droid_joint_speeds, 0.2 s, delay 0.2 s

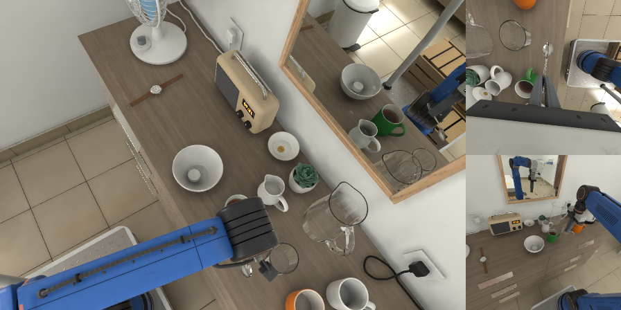R joints 12 -16 103 5 89 -96, 658 -125 159, 9 8 -99, -99 10 -8, 8. Camera 507 -200 952, 31 31 -90, 83 -54 10

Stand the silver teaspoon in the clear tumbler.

[0.37, 0.17, -0.18, 0.48, 0.17, -0.09, 0.95]
